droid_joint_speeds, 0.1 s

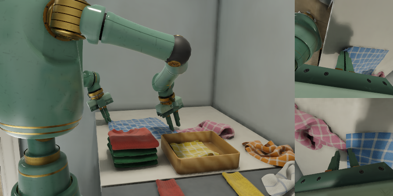R joints 79 28 -111 87 72 -67 10, 523 -155 828, 32 -3 -95, -94 9 -32, 26. L joints 3 21 -38 122 43 -104 -29, 332 102 821, 30 -19 -93, 90 -25 35, 2. Torso joints 380. Base. Camera -233 -977 1222, 58 78 -24, 81 -59 1

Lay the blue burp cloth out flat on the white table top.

[-0.03, -0.03, 0.00, -0.06, -0.01, 0.03, -0.03, 0.76, 0.00, 0.00, 0.00, 0.00, 0.00, 0.00, 0.00, 1.00, 0.000, 0.000, 0.000, 0.00]
